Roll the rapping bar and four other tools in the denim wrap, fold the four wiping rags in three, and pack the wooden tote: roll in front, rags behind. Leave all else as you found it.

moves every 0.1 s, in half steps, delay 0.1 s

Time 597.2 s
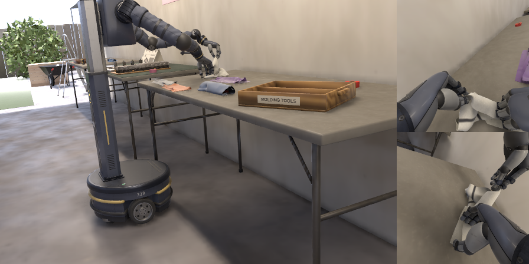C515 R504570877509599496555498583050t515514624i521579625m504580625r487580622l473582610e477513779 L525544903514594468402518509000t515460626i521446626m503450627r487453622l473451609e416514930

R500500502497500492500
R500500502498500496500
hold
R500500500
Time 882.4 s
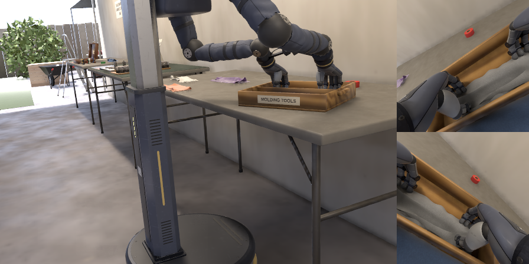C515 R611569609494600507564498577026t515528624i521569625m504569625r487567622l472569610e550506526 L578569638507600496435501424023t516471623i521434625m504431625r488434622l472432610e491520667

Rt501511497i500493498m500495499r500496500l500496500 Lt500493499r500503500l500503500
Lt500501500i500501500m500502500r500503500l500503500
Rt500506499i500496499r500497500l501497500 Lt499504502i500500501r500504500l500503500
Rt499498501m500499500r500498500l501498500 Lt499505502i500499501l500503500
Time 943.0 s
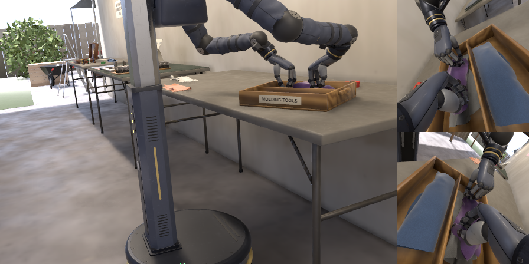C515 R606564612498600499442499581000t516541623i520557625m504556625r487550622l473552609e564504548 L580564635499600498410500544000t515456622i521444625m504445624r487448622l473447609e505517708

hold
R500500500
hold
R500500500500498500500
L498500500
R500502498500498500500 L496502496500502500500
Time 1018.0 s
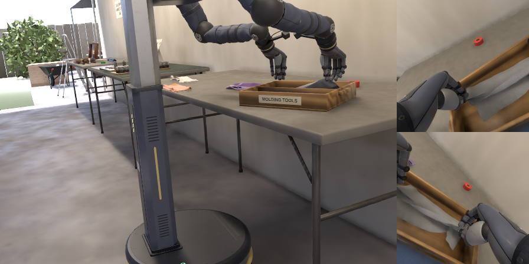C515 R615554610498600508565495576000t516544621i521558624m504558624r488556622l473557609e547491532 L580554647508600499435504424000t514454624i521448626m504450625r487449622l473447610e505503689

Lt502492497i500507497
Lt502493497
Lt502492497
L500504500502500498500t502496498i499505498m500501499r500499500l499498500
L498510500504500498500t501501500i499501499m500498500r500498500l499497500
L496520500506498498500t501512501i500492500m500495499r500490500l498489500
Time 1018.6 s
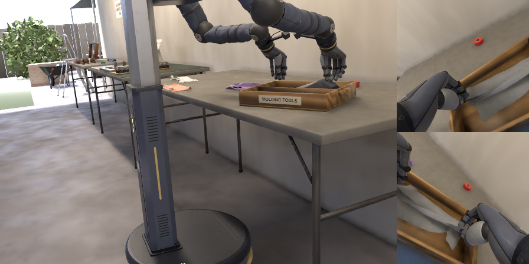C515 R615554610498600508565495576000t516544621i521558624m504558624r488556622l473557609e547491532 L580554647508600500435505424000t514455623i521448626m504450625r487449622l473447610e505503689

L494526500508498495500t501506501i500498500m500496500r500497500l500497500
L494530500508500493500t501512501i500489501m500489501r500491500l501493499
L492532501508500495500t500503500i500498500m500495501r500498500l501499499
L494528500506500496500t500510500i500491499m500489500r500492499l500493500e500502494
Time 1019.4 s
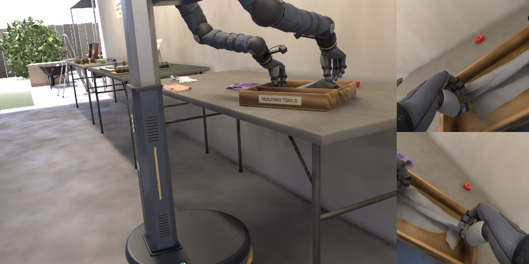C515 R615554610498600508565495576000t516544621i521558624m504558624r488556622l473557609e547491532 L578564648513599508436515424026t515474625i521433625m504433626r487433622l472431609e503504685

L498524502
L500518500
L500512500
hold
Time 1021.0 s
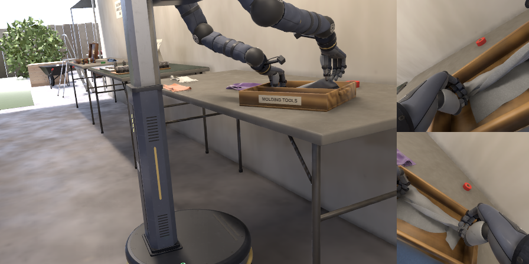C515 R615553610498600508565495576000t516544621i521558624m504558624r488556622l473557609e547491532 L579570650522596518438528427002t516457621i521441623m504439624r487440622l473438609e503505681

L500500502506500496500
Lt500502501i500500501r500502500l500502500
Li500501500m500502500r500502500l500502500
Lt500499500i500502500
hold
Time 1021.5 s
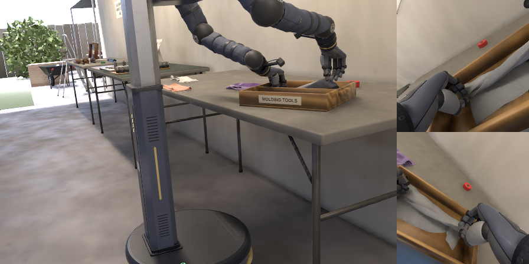C515 R616553610498600508565495576000t516544621i521558624m504558624r488556622l473557609e547491532 L579570650525595521439532428004t516460622i521441624m504441625r487444622l473441609e503505680

Lm500501500r500501500l499501500
Lt500498500i500502500m500501500r500501500l499502500
hold
Lt500497499i500502499m500502499r500502500
L498500500t500495498i500503499m500502499l500502500
Lt500494498i500504499m500503500
Lt501493498i500505499m500502500
Lt500499500i500502499m500501500
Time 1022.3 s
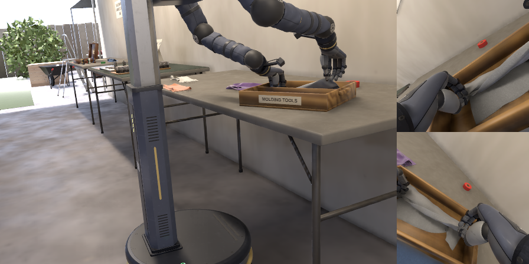C515 R616553610498600508565495576000t516544621i521558624m504558624r488556622l473557609e547491532 L579569650525595521439532428000t515457622i521443625m504444624r487446622l473445609e503505680

Li500503499r500501500l499501500
Lt500499500
L500498500498500500500t501497499i500503499m500501500
L500494500496500502500t501495498i500504499
L500488502496500502500t500497499i500502500r500501500
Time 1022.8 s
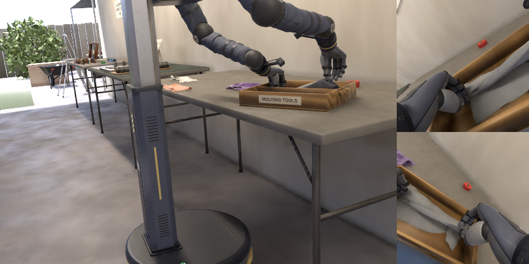C515 R616554610498600508565495576000t516544621i521558624m504558624r488556622l473557609e547491532 L579569650524595521439532428000t515456622i521444624m504445624r487447622l473445609e503505680

L500484502494500504500t500500501i500501500
L500482500492500505500e505496518
L500480500492500505500t500499500l500501500
L500480500494500504500t501497499i500503499m500501500r500501500
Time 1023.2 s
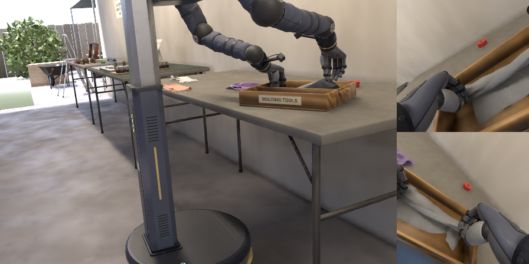C515 R615553610498600508565495576000t516544621i521558624m504558624r488556622l473557609e547491532 L579567650522596517438527426000t515456623i521445624m504446624r487448622l472446609e503504683

L498484500494500504500t501495498i500504499l500501500
L500504500502500498500t500500502i500502501m500503501r500505500l500505500
Lt500501502i500502501m500503501
Li500504500r500499500l500499500
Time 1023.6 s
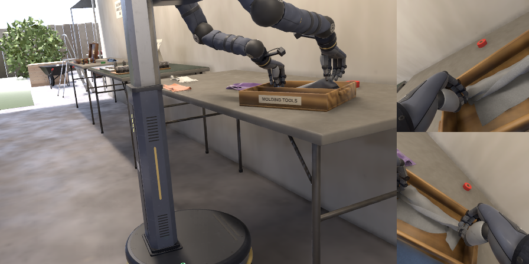C515 R616553610498600508565495576000t516544621i521558624m504558624r488556622l473557609e547491532 L579564650520597514437524426000t515456623i521445625m504447625r487450622l472448609e503504685

Lt500498499i500502499m500501499r500497500l500497500
Lt501493497i499504498m500502499
R500498500 Lt501492497i499504498
R498492500 L500496498498500502500t500497499i499503499m500499500r500498500l500498500
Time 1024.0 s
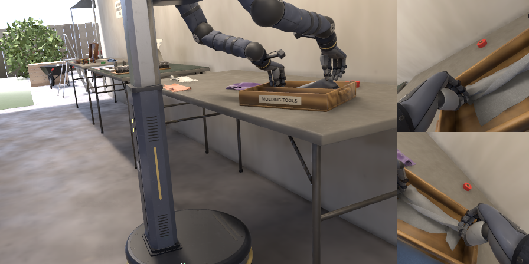C515 R616553610498600508565495576000t516544621i521558624m504558624r488556622l473557609e547491532 L579565650521597515438525426000t515456624i521446625m504449625r487449622l472447609e503504684

R498482502 L502492494496500502500t500505500i500498500m500495500r500494500l500494500
R500470500 L505486490496500502500t500512500i500492500m500490500r500490500l500492500
R502462500 L507482485494500504500t500508500i500496500m500494500r500494500l500494500
R500458500 L507480483492500505500t500513500i500490500m500489500r501492500l499490500
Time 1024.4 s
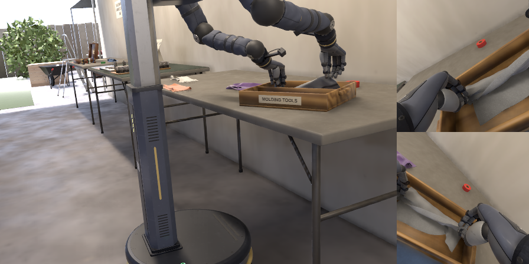C515 R615550610498600508565495576000t516544621i521558624m504558624r488556622l473557609e547490531 L580563648520597513437523426001t515460624i521444625m504444625r487444622l473442609e504504684

R498460502 L505482486494500504500t500506500i500496500m500495500r500495500l500494500
R500470500 L505486492496500502500t500509500i500491500m500491500r500491500l500491500
R500482500 L504492494496500502500r500493500
hold
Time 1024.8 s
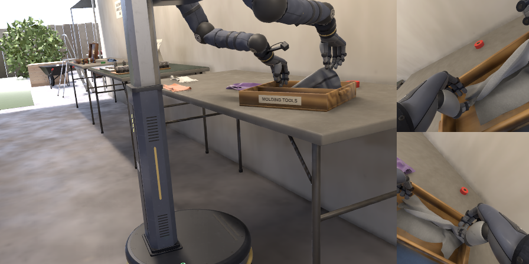C515 R615542611498600508565495576000t516544621i521558624m504558624r488556622l473557609e548488529 L581560645517598509437518425021t515471624i521435625m504435625r487435622l472433609e505504683

R500498500 Ll500498500
hold
R500500500
hold
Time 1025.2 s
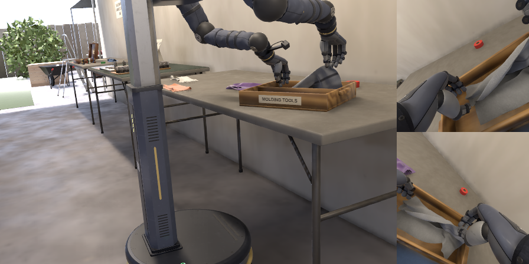C515 R615541610498600508565495576000t516544621i521558624m504558624r488556622l473557609e548488529 L581560645516598508436517425029t515475624i521431625m504431625r488430622l473428609e505503683

hold
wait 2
L502500498
L504502494498500502500
L505504492t500499500i500501500m500502500r500502500l500501500
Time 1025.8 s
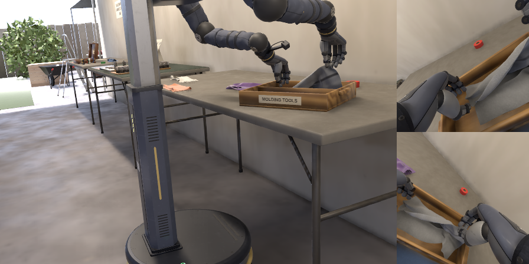C515 R615541611498600508565495576000t516544621i521558624m504558624r488556622l473557609e548488529 L581560645516598508436516425029t515475624i521431625m504431625r488430622l473428609e505503683

L505504492496500502500t501497500i500502500m500501500e510496497
L505504492496500502500t500499500i500501500m500501500r500501500e512494499
L505504492496500502500t501496500i500503500m500501500l500501500e512494497
L503506492496500502500t500501500i501500500e512494495
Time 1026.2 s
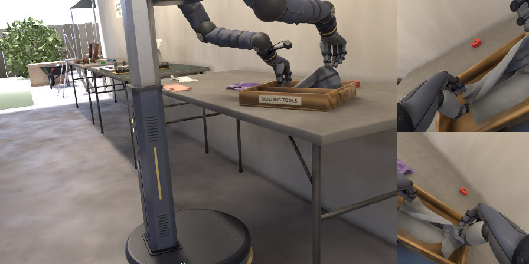C515 R615541611498600508565495576000t516544621i521558624m504558624r488556622l473557609e548488529 L582561643514599506436513424026t515473624i521432625m504432625r488432622l473429609e507503682

L503506492496500504500i500499500e512494495
L505504492i500499500e512494495
L505504492498500502500i500501500r500501500e512494495
L505506492498500502500t501495500i500503500m500501500e510494497
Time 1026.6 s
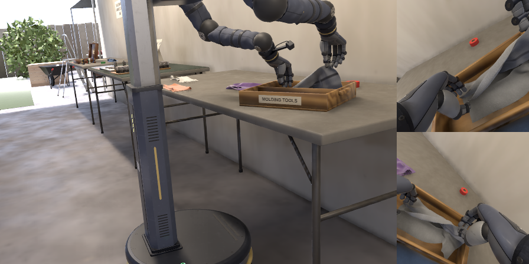C515 R615541611498600508565495576000t516544621i521558624m504558624r488556622l473557609e548488529 L583562641512599504436511424027t515474624i521432625m504433625r488432622l473430609e510501681

L504508494496500502500t500500501i500501500m500500501e510494497
L504508494i500499500e510494497
L504508494498500502500t500502500e510494495
L504508494e510494495
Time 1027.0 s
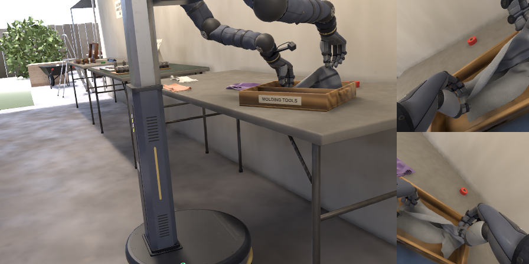C515 R615541611498600508565495576000t516544621i521558624m504558624r488556622l473557609e548488529 L584564639511599502436508424025t515473625i521433625m504433626r488432622l473430609e512500680

L502510494m500500499e508494497
L500512498498500500500e506496498
L500510500e504498500
L500510502e504498500
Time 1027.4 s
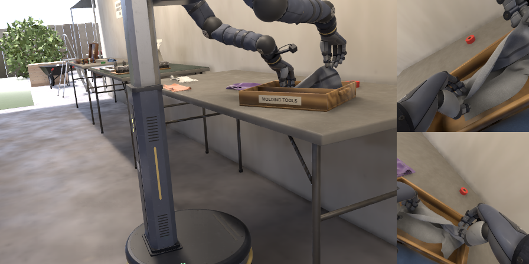C515 R616541610498600508565495576000t516544621i521558624m504558624r488556622l473557609e548488529 L585566638510600501436507424026t515474624i521432625m504433625r488432622l473430609e513499679

L500512500e504498498
L502510500e506496498
L500508500e508494499
L500504500
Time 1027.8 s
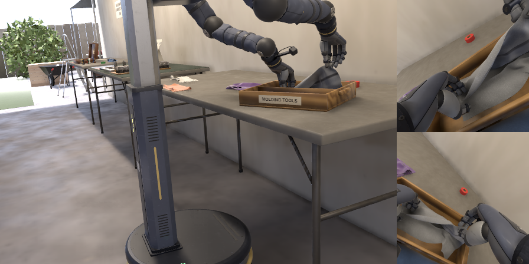C515 R615541611498600508565495576000t516544621i521558624m504558624r488556622l473557609e548488529 L585568638510599501436507424026t515474624i521432625m504433625r488432622l473430609e514498679

L500502500
hold
hold
L502500502502500500500t500498500i500502500m500502500r500502500l500502500
L506500504t500497500m500501500r500505500l500506500
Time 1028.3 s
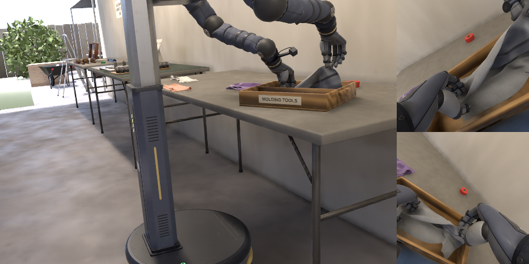C515 R615541611498600508565495576000t516544621i521558624m504558624r488556622l473557609e548488529 L585569638510599501436507424026t515474624i521433625m504433625r488433622l473430609e515498679

L506502504t501492498i500504499m500502499
L504502504502500498500t500496500i500505500m500504500r500504500l500504500
L504500504504500498500l500502500
L502500504504500498500m500503501r500503500l500503500
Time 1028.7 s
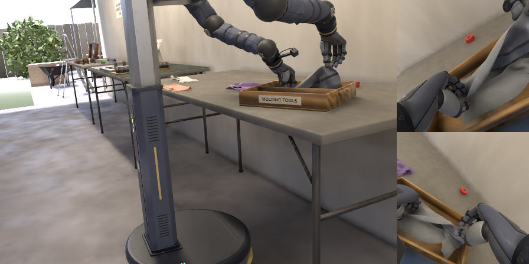C515 R615541611498600508565495576000t516544621i521558624m504558624r488556622l473557609e548488529 L586569639511599503436509424016t516468623i521438625m504436625r488438622l473435609e516498678

L504500504504500496500t500498500i500502500m500504500
L502500506t500496499i500503499m500501500r500505500l500505500
L502500504504500498500t501489497i499506498m500502499
L502500504504500498500t501484495i499508498m500503499r500504500l500504500
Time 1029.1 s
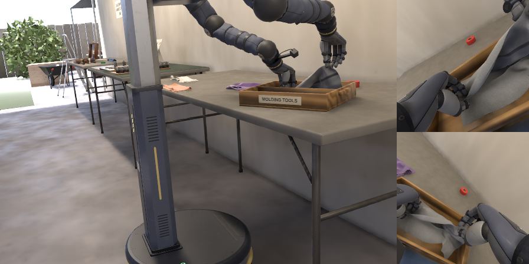C515 R615541611498600508565495576000t516544621i521558624m504558624r488556622l473557609e548488529 L587569640513599505436512424010t516466624i521441625m504440625r488442622l473440609e516497678

Lt501487496
Li500505499m500503499
Lt501492497i500507498m500503499r500502500l500502500
hold
L500500502t501491497r500502500l500502500
Li500508498
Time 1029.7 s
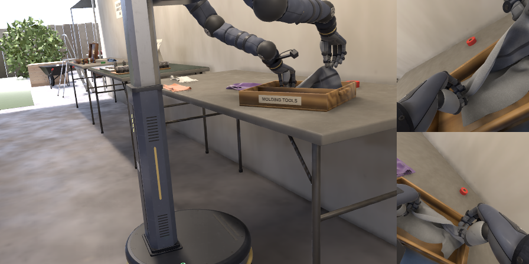C515 R615541611498600508565495576000t516544621i521558624m504558624r488556622l473557609e548488529 L587569640514599506436514424000t516458622i521444625m504444624r488446622l473444609e516497677

Lm500502500l500501500
Li499508497r500501500l500501500
Lt501490496i499509496m501503499l500502500
Li499509497r500502500
Lr500501500
hold
L500500500
Lt501489496
hold
L500498500
R500498500 L498494500m500503499r500501500
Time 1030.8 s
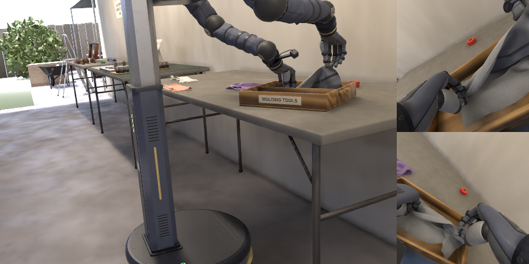C515 R615541611498600508565495576000t516544621i521558624m504558624r488556622l473557609e548488529 L587569640514599506436514424000t515458622i521444626m505444624r488448622l473447609e516497677

R500494500 L496486502
R500486502502500498500 L492474505
R500482504 L488462507
R500478504502500498500 L484454507500500498500
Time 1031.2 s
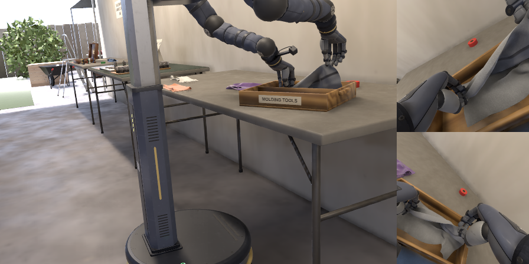C515 R616539611499600509565494576000t516544621i521558624m504558624r488556622l473557609e548488529 L586565641514599506436514424000t515458622i521444626m505445624r488449622l473447609e515498680

R500472504502500498500 L482450507
R498472504504500498500 L484448507e502494532
R498474504504500498500 L486446507e506492530
R498474504502500498500 L486446507500500502500e506492524
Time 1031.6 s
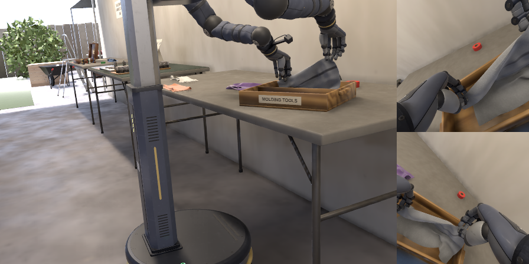C515 R615534612500599511564491576000t516544621i521558624m504558624r488556622l473557609e549487528 L583554643515599506436514424000t515458622i521444626m505445624r488449622l473447609e515497686

R498472502502500498500 L488444505e505492520
R498472502 L490444505498500502500
R498474502 L490444505
R498474502 L490444505498500502500
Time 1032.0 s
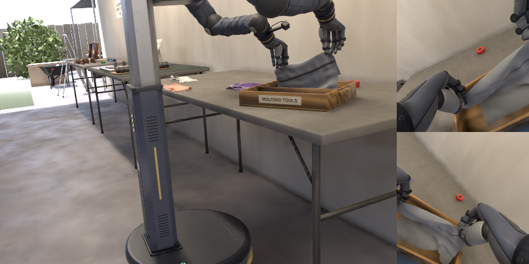C515 R615528612501599512564490576000t516544621i521558624m504558624r488556622l473557609e549486526 L580542644514599505436513424000t515458622i521444626m505445624r488449622l473447609e516496691

R500474500 L492444503498500502500
R500476500 L494448500498500502500l500501500
R500476500 L496450500e517486507
R498476500 L496450500
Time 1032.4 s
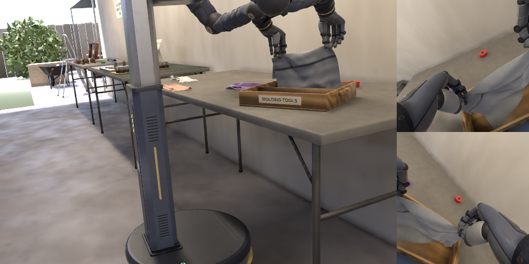C515 R615523612501599512564490576000t516544621i521558624m504558624r488556622l473557609e550484526 L579530644513599504436511424000t515458622i521444626m505445624r488449622l473447609e517494693

R500476500 L496450498e506496494
R500476500 L498452494e458542453
R498478502 L496456498e426568419
R496482500 L494470504e441550434
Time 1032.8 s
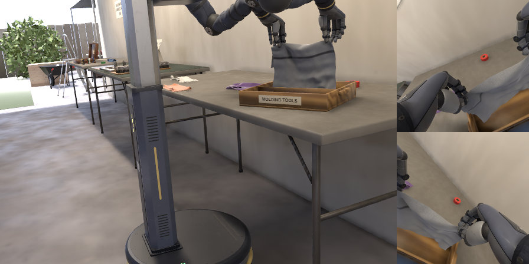C515 R615518613501599512564490576000t516544621i521558624m504558624r488556622l473557609e551483525 L578520644512599503435510424000t515457622i521444626m505445624r488449622l473448609e516496690

R498490498 L496482502e474518468
R500496500 L500494502e493504488
R502500502
hold
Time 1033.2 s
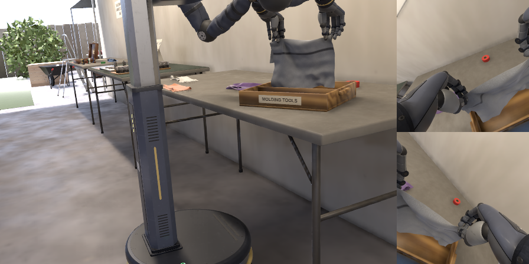C515 R615516612501599512564490576000t516544621i521558624m504558624r488556622l473557609e552482525 L578516644512599504436511424000t515457622i521444626m505445624r488449622l473448609e508502681

hold
L498498498
hold
hold
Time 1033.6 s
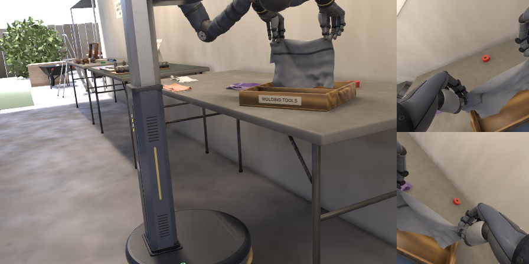C515 R615516612501599512564490576000t516544621i521558624m504558624r488556622l473557609e552482525 L578516644512599504436511424000t515457622i521444626m505445624r488449622l473448609e508502681

hold
hold
hold
hold
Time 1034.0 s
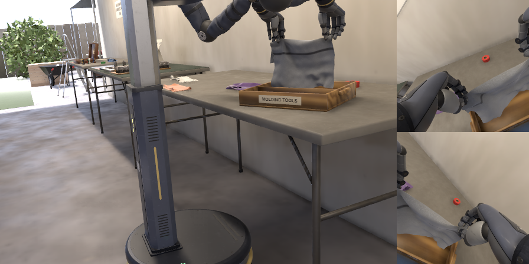C515 R615516612501599512564490576000t516544621i521558624m504558624r488556622l473557609e552482525 L578516644512599504436511424000t515457622i521444626m505445624r488449622l473448609e508502681

hold
hold
hold
hold
